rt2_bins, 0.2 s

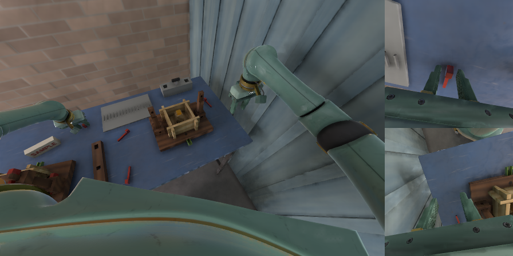R 521 -119 196, 0 0 -100, -57 82 0, 45. L 413 679 26, 27 22 -94, -63 77 0, 31. Base. Camera 118 12 615, 54 9 -84, 17 -99 0

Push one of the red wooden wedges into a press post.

0 128 128 128 128 128 128 152 128 128 123 128 128 129 183 128 128 128
